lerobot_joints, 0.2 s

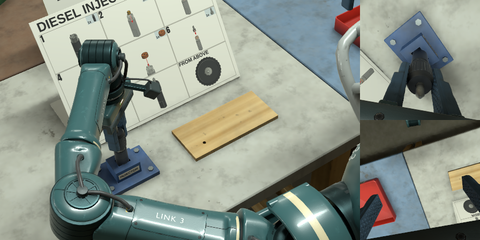R joints 144 31 -91 88 -42 115 -112, 326 -132 367, 0 0 -100, 0 100 0, 110. L joints 117 57 -108 91 -76 95 -103, 481 332 111, 0 0 -100, -69 72 0, 30. Torso joints 257. Base. Camera -317 545 978, 64 -28 -71, -47 -88 -7
{"right_j1.pos": 143.6, "right_j2.pos": 31.0, "right_j3.pos": -91.3, "right_j4.pos": 87.8, "right_j5.pos": -41.8, "right_j6.pos": 115.3, "right_j7.pos": -112.3, "right_grip.pos": 100, "left_j1.pos": 116.5, "left_j2.pos": 56.7, "left_j3.pos": -107.6, "left_j4.pos": 90.9, "left_j5.pos": -75.6, "left_j6.pos": 94.6, "left_j7.pos": -103.4, "left_grip.pos": 27, "t1.pos": 256.6, "forward.pos": 0.0, "left.pos": 0.0, "turn_left.pos": 0.0}

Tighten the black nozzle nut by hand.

{"right_j1.pos": 143.6, "right_j2.pos": 30.9, "right_j3.pos": -91.3, "right_j4.pos": 87.7, "right_j5.pos": -41.8, "right_j6.pos": 115.3, "right_j7.pos": -112.3, "right_grip.pos": 100, "left_j1.pos": 115.0, "left_j2.pos": 56.9, "left_j3.pos": -105.7, "left_j4.pos": 90.8, "left_j5.pos": -76.5, "left_j6.pos": 95.2, "left_j7.pos": -122.3, "left_grip.pos": 23, "t1.pos": 256.5, "forward.pos": -0.1, "left.pos": 0.0, "turn_left.pos": 0.0}
